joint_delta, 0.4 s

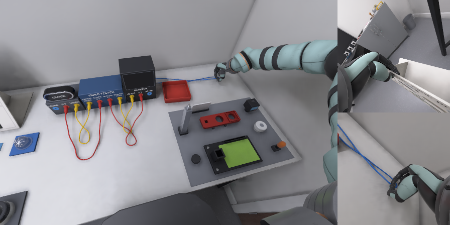R joints 91 68 -116 71 -91 21 -150, 635 -410 822, 0 6 -100, 100 -8 0, 0, tips 15 32 91, 16 44 92, 6 37 57. L joints -66 15 47 106 55 -47 56, -127 631 768, 0 -1 -100, 0 -100 1, 0, tips -2 -44 99, 17 -34 99, 4 -49 106. Torso joints 210. Base. Head -14 46. Camera 153 -20 1321, 55 -17 -82, -24 -97 4

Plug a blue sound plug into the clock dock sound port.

R584541489559430538557500t501503498i500497498m500500501 L499500500501500498501500t517478488i500503498m500513494 B500500500
